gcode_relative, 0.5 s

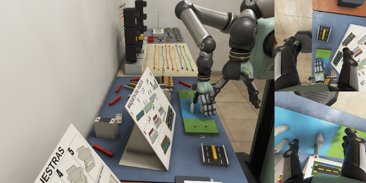R 341 66 58, -2 4 -100, -24 97 4, 126, tips 0 -74 146, 23 74 146, 0 73 147, -23 74 146. L 349 400 265, 0 0 -100, 100 -8 0, 126, tips 0 76 145, 23 -74 147, 0 -74 147, -23 -74 147. Base. Camera 676 1082 636, -1 -90 -43, -100 2 -3

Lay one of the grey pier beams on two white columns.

T1 G91 G1 X0.0 Y0.5 Z32.6 A0.0 B0.0 C0.0 S106.8
T1 M100 (thumb) 0.0 15.5 0.9
T1 M100 (index) 0.0 -13.9 0.4
T1 M100 (middle) 0.0 -14.3 1.0
T1 M100 (ring) 0.0 -13.9 0.4
